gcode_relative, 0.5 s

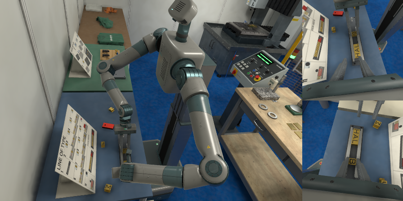R 358 239 884, 2 43 -90, 100 -5 0, 29. L 393 410 940, -3 -50 -87, -100 5 0, 46. Camera 512 930 1910, -27 -72 -64, -96 24 14

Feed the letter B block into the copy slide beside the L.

T1 G91 G1 X2.2 Y42.7 Z0.4 A0.0 B0.0 C0.0 S18.5
T2 G91 G1 X-0.1 Y0.3 Z-0.1
